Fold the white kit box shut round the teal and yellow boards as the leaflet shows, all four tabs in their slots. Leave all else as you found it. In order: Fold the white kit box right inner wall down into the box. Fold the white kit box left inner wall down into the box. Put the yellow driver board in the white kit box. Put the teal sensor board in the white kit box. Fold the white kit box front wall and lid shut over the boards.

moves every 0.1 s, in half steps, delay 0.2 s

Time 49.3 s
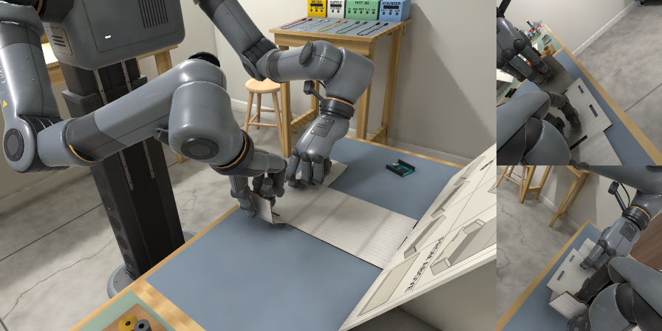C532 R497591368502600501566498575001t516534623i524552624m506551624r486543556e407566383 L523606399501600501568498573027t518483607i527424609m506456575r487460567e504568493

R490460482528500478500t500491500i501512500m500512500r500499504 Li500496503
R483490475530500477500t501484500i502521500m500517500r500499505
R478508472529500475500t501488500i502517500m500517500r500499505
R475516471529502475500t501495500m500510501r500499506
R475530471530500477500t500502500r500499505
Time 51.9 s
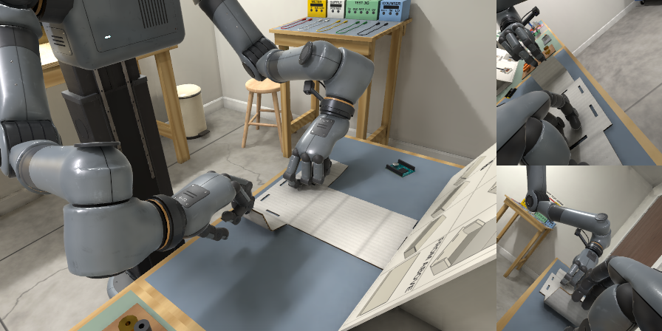C532 R487590356535585539557447563032t517522623i526571624m506571625r487540567e401568383 L523606399501600501568498573027t518483607i527424609m506456575r487460567e504568493

R529504536509500492500
R530506535506500495500
R533510535
R532514533497500503500i500500501
R529514530489500509500e514506517
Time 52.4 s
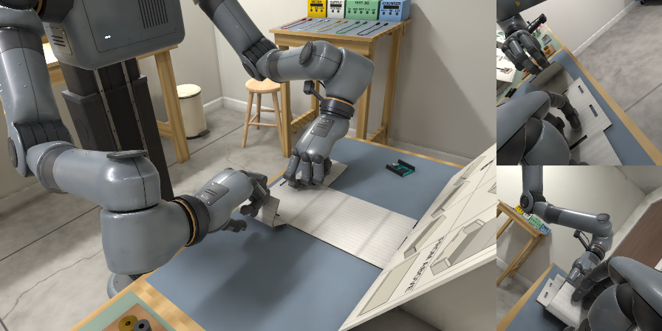C532 R494592365540580544554440560032t517522623i526571624m506571625r487540567e404570388 L523606399501600501568498573027t518483607i527424609m506456575r487460567e504568493

R523512523482500516500
R517506517476500521500m500501500
R512502511471500525500
R511500509471500525500
R512500508471500525500
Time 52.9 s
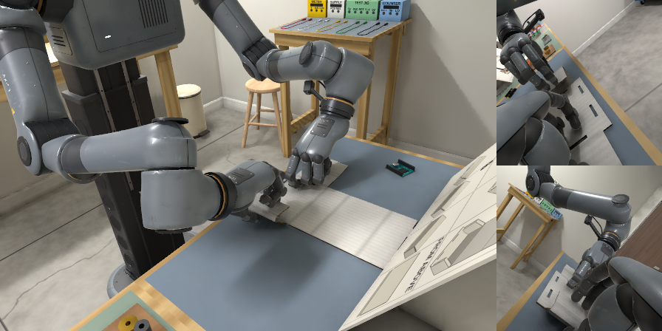C532 R499595371529590532560457567032t517522623i526571625m506571624r487540567e406571391 L523606399501600501568498573027t518483607i527424609m506456575r487460567e504568493

R512502508470500526500t500500501
R508502506470500526500
R503506500471500525500m500500501
R500508497477500520500t500502500
hold
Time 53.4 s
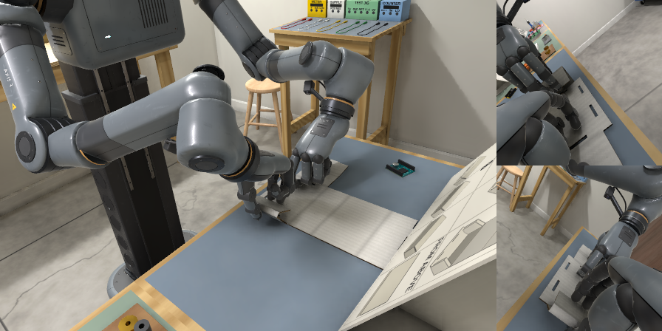C532 R501595373506600505566492574034t517521624i526571625m506572624r487540567e409569388 L523606399501600501568498573027t518483607i527424609m506456575r487460567e504568493

Rt500502499
R502502499500500500500
Rt500502499
R503504500t500505499i500497499m500497499
R504508505t501509499i500495499m500495499r500500498
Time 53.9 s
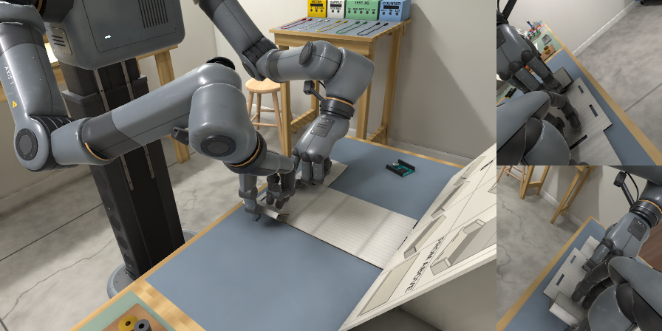C532 R500596372499600498566502575033t517522624i526571625m506572625r487540567e410567386 L523606399501600501568498573027t518483607i527424609m506456575r487460567e504568493

R505510506t501513498i499493499m500493498r500500497
R507508505t501515497i499493499m500493498
R508506503494500505500m500494498r500500497
R507502502485500513500t501510497i499493498m500494498r500500497
R507502502479500518500i499493498m500495499
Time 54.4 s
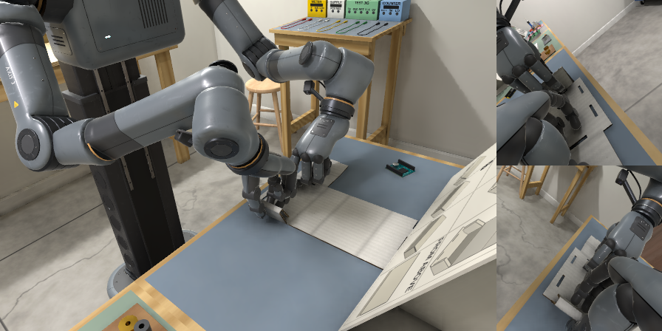C532 R501598374499600497567503575016t517533622i525565624m506565623r487540564e410568387 L523606399501600501568498573027t518483607i527424609m506456575r487460567e504568493

R505502503476500521500t500507498i500493498r500500497
R505502503480500517500
R504504502488500511500t500508498m500496499r500500497
R504504502494500505500
R504504502497500503500r500501498
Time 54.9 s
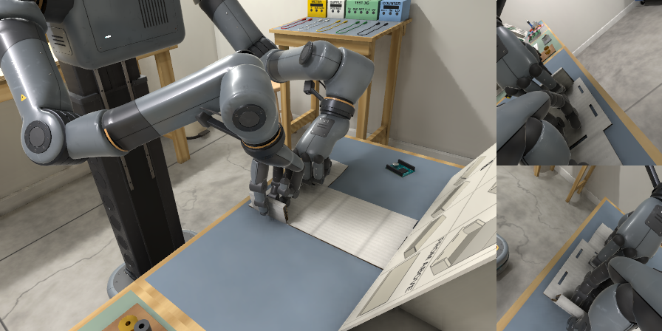C532 R502598374484597480564526572011t517535622i525561623m506562623r487540560e415565385 L523606399501600501568498573027t518483607i527424609m506456575r487460567e504568493

R505502503497500503500i500494499
R505502503t500509498m500497500r500501499
R505502503498500501500r500501499
Rt500510497i500494498r500501499
Rm500497499r500501499
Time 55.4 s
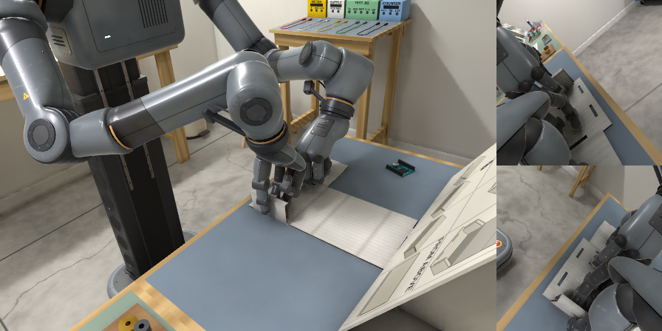C532 R503598375482596477564529571009t517535622i525560624m506560623r487541557e416564385 L523606399501600501568498573027t518483607i527424609m506456575r487460567e504568493

Rt501509497
Rt501508498i500495499m500498500
R503500500
Rt500507498
R503502500506500498500t500504499i500498499m500499499
R502500499515500490500t500501500i500500499m500500499
R500500497521500482500t500501500i500501500
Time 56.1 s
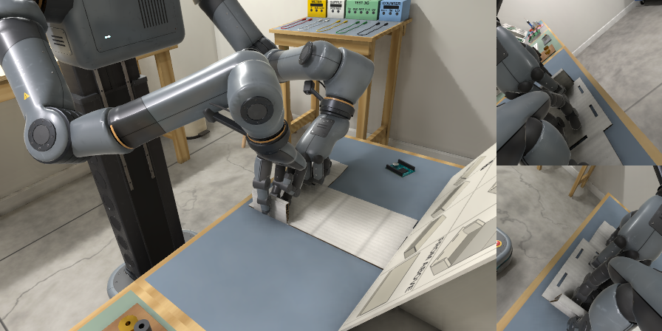C532 R503598375482596477564529571009t516535622i525559624m506560624r486543556e417564385 L523606399501600501568498573027t518483607i527425609m506456575r487460567e504568493

R500500497524500479500t500500499i500502500m500502500
R499502496524500479500t500501499
R499506496523500480500t500501499i500502500
R498512494518500484500t501494500i501507501m500507501r500499502
R498518494515500490500t501490501i501509501m500509501r500499505
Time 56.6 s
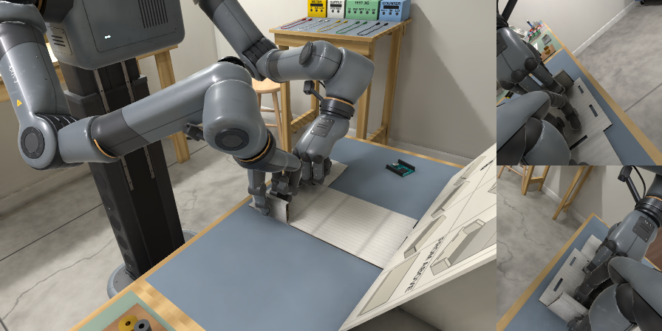C532 R503598375499600497567503575012t516532622i525561623m506561623r486543556e412567387 L523606399501600501568498573027t518483607i527424609m506456575r487460567e504568493

R498516494510500494500t501490501i501508501m500508501r500497506
R500510494t500495501r500498506
Rt500497501i500504501r500499505
Rt499496501i500503500m500501500r500500504
Ri500503500
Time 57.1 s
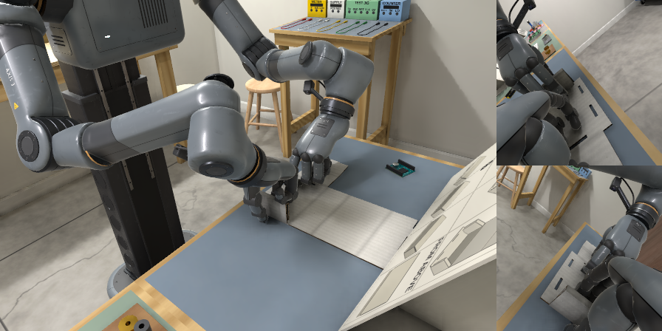C532 R503600375507600506566491574028t517525623i526569624m506570624r487540563e409569388 L523606399501600501568498574027t518483607i527424609m506456575r487460567e504568493

Rt499495500i500501500r500500503 L504504505
Rr500501503 L512488514498500501500
Rt499495501i500499500 L526482530495500504500
Rt499495501r500501503 L545486548494500505500i500502499
Rr500501503 L551500559494500505500i500504498
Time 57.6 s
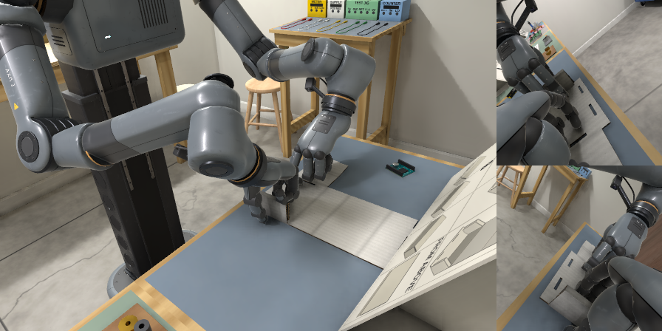C532 R503600375507600506566491574032t517523623i526572625m506571624r487540565e409569388 L525604401501600500568499573029t518483607i527421612m506456575r487460567e504568494

Rt499496501 L547510554494500505500
Rr500500503 L532516536i500502498
L509516511500500503500
Rt498496500 L498512494
L492508488
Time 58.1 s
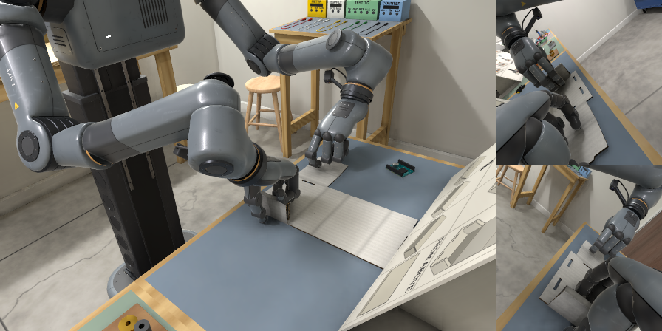C532 R503599375507600506566491574032t517522624i526571625m506571624r487540567e409569388 L535605413497600495568506573027t518483607i527425609m506456575r487460567e506568503

L495504491
Lt499499500
R499512498501500502500t499498500
hold
Rt499499500
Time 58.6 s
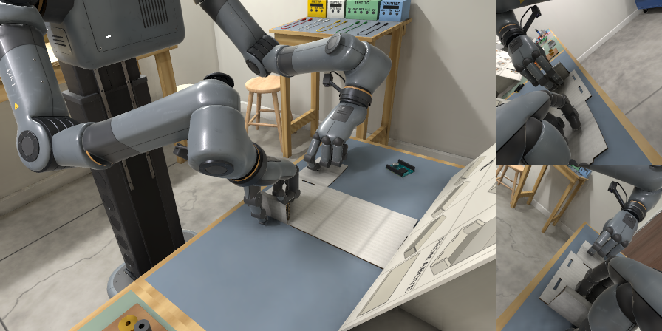C532 R503599375507600506566491574034t516521624i526571625m506571624r487540567e409569388 L534606412496600496567506574027t518484608i527425609m506456575r487460567e506568502

Rr500501502 L498498494503500497500
L498494494509500492500
Rt500500501 L498490494509500492500t499498500
L496488493
L495484491503500497500
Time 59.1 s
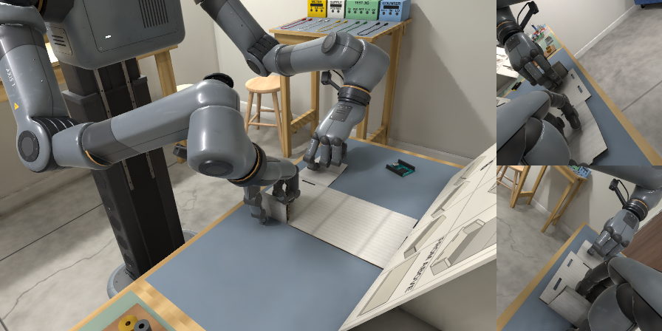C532 R503599375508600506566491574034t516521623i526571625m506571624r487540567e409569388 L534605412500600500567500574027t517484608i527425609m506456575r487460567e506568502

Rt500500501 L492482491505500496500t500498499
Rt500501500r500500501 L491482489506502495500
L491484487509500492500
Rt500500499 L491484484509500492500t501501500
R500512500 L489486481509500495500
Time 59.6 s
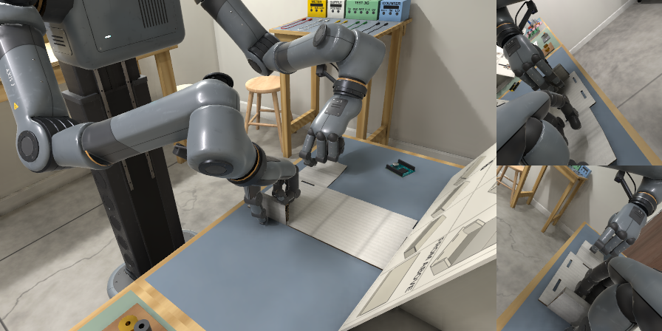C532 R503599374507600506566491574033t516522624i526571625m506571624r487541568e409569388 L532601410504600504568494574025t517482607i527425609m506456575r487460567e507567500

Rr500499500 L484492479
L482498479502500499500e491502481
L486502483
Rt500502500 L494502490
hold
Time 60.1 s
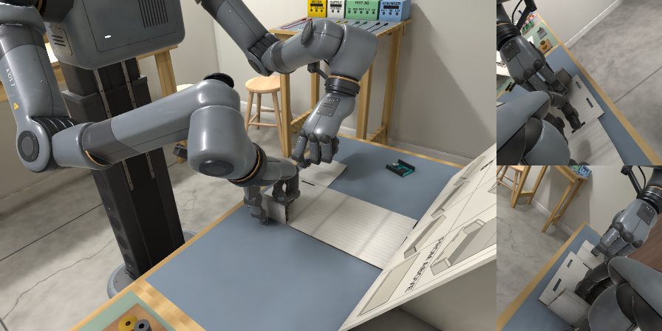C532 R503599375507600506566491574034t516521623i526571625m506571624r487540567e409569388 L528598406508599509567488573026t518483608i527425609m506456575r487460567e508566496

Rt501502500 L502502499
Rr500500501
hold
hold
L502502499
Rt501503500
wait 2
R500504500497500505500t500502500i500499500m500499500 L523512523489500509500
R501498502492498509500t500505500i500498500r500501500 L541522544479500518500
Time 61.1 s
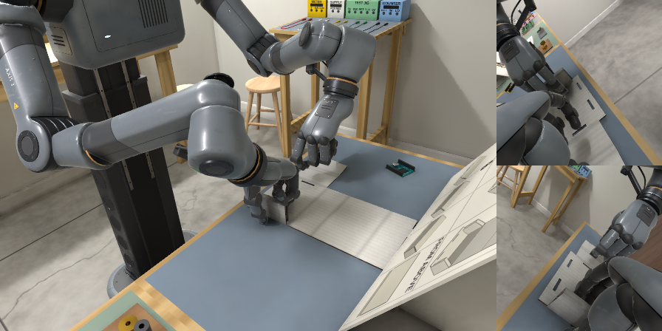C532 R503599374507600506566491574033t517522624i526571625m506571624r487540566e409569388 L527599405508599509567488573026t518483608i527425609m506456575r487460567e507566495

R503504503494498508500t501509498i500495499m500496499r500501498 L539532545480500517500
R503512503495500504500t501514496i499493498m500493498r500500497 L526534530488500511500
Rt501514496i499493498m500492498r500500497 L509526511
R497512497m500495499r500500497 L496516495
Rr500500497 L491508489
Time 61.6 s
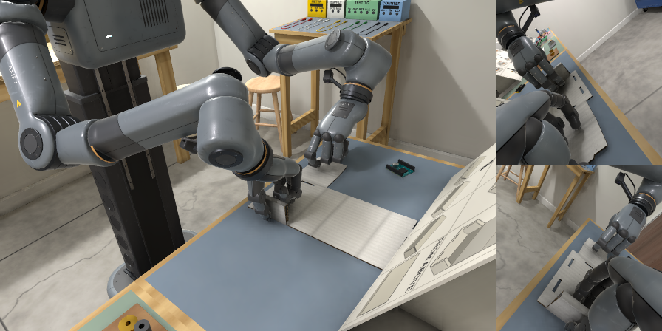C532 R504600375503600501566497575022t517528622i525568623m506566623r487540564e410568387 L534605413496600496567506574026t518483608i527425609m506456575r487460567e506568502

Ri500494500m500499500r500500497 L492504491
Rt501510498m500499500r500500497 Li500500501
Rt501511498i499494500m500498500 L498502494498500501500t500499500
R499512498t501512497i500494499r500501497
hold
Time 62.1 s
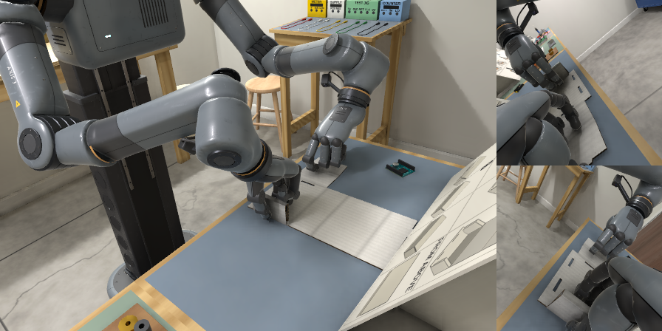C532 R503600375503600502566497575017t517530622i525565624m506562622r487541560e410568387 L533606412497600496567505574027t517484608i527425609m506456575r487460567e505568502

Rt501508498i500495499m500500501 Lt499498499
Rt501506499i500497500m500502501r500501499 L496500495506500495500
Rt501504499i500498500 L495494494511500491500i500499500
Rt501503499i500499500m500502500 L495488491508500493500t499497499
Rt501502500m500502501 L495484491503500497500t500497499
